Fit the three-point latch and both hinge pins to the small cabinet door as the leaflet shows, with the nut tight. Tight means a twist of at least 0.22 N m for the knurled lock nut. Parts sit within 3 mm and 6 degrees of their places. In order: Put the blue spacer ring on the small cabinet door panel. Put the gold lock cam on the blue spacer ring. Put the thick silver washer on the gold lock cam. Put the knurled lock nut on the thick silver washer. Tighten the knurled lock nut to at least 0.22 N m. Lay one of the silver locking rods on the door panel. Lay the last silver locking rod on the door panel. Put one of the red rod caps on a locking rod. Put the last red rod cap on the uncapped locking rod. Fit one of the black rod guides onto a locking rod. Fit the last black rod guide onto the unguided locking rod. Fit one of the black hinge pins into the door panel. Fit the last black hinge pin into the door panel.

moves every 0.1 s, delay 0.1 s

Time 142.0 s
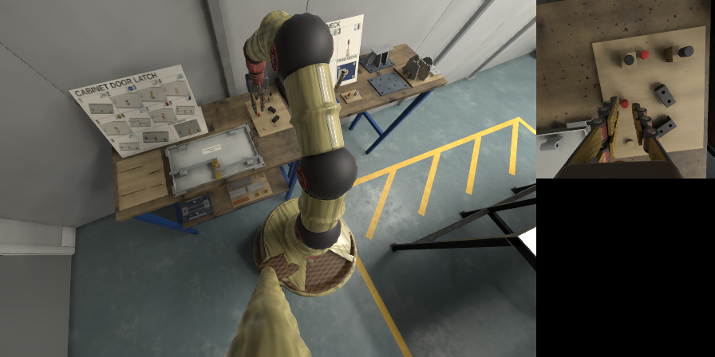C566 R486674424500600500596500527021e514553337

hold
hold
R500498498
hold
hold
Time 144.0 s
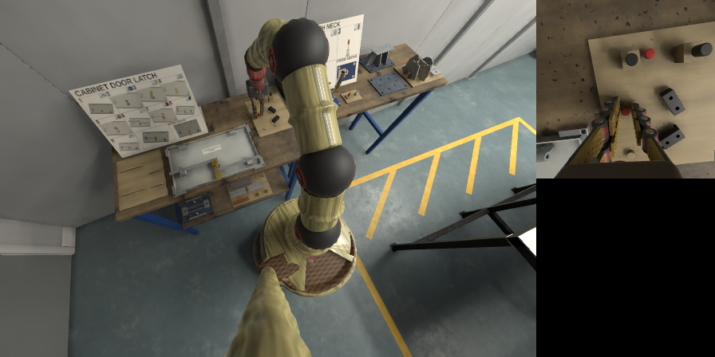C566 R486681424499600500596501528015e514555339

hold
hold
hold
hold
hold
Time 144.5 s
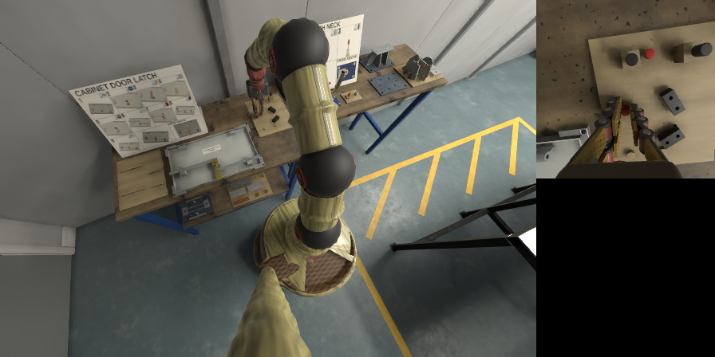C566 R486681424499600500596501528012e514555339

hold
R501492499
R500483498501500500500
R495470492504501502500
R488464482508502504500
R478467469515504507500
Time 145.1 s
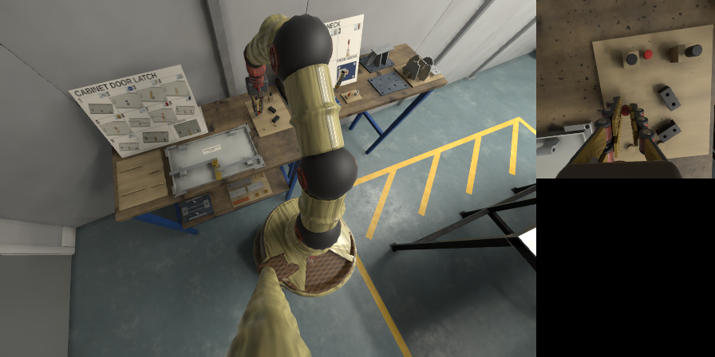C566 R485675422499600502596501528012e515552334

R470477458519505510500
R465486451519506512500
R462491448516506513500
R461495447509506511500
R462498446502505509500
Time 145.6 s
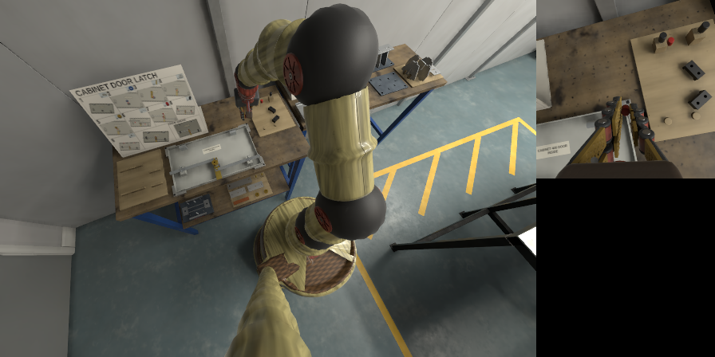C566 R470664403483593533597510520012e519537305

R462500446494505505500
R462502445489505502500
R462503445484506497500
R464506444481506492500
R467508449480506489500
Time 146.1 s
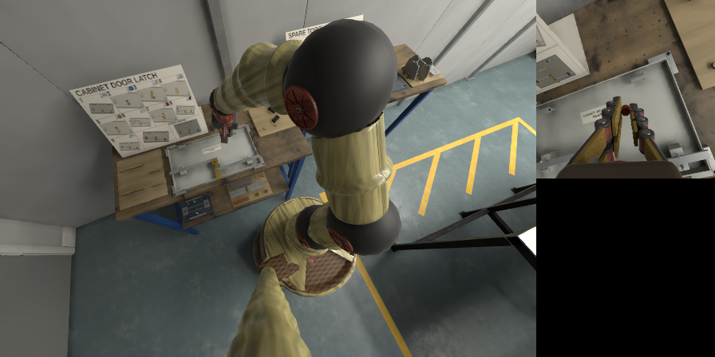C566 R450665374481595527598517508012e517534294

R471511455481505488500
R481512469485504491500
R490511483491502495500
R498507493495501499500
R501502497
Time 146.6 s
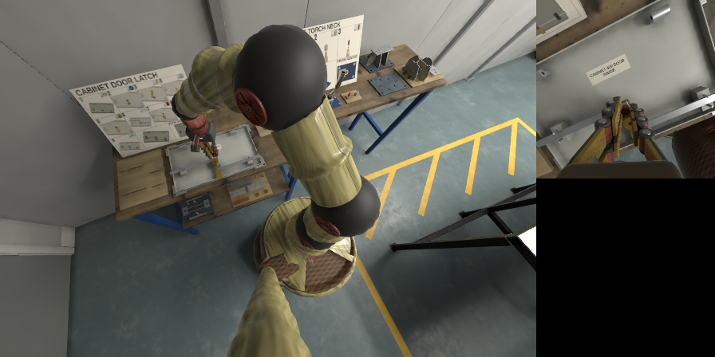C566 R438670355499600502600501498012e504538299

hold
hold
hold
R500500500
Re492499506
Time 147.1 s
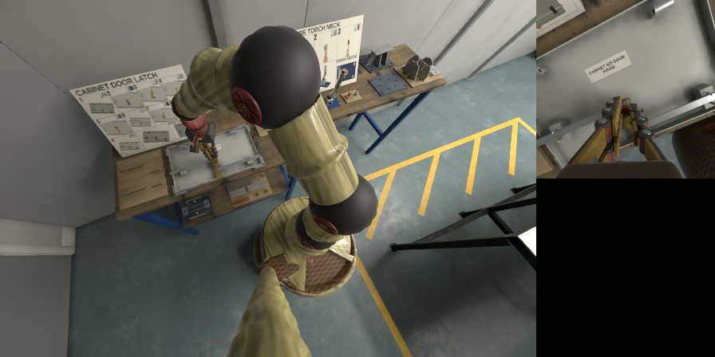C566 R438671354499600500600501498012e502539300

R501502500
R501503500
R501504500
R501503500
R502504499
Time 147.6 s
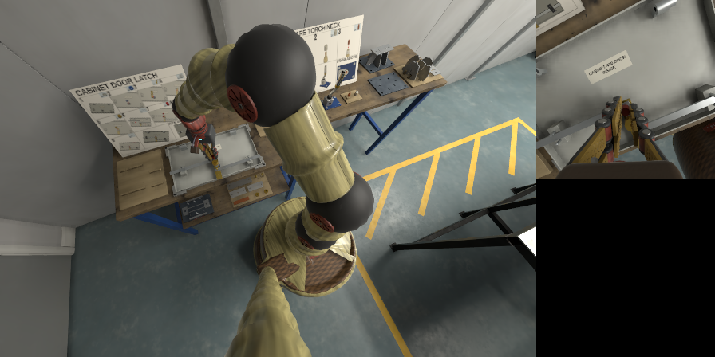C566 R437673354500600500600500498012e501539301

R501504500
R501504500
R501503500
R501505499
R501507499
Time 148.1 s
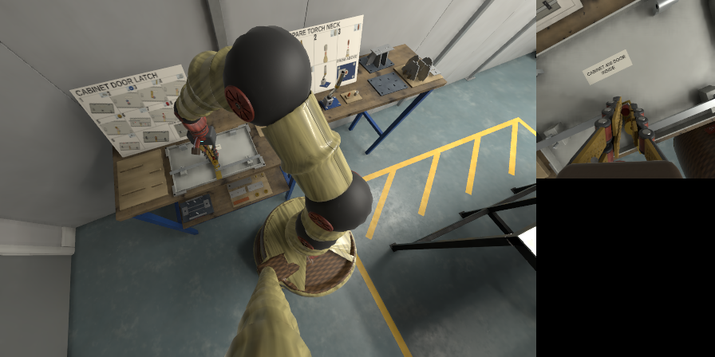C566 R437675355499600500600501498012e500540302

R501499500
hold
hold
hold
hold
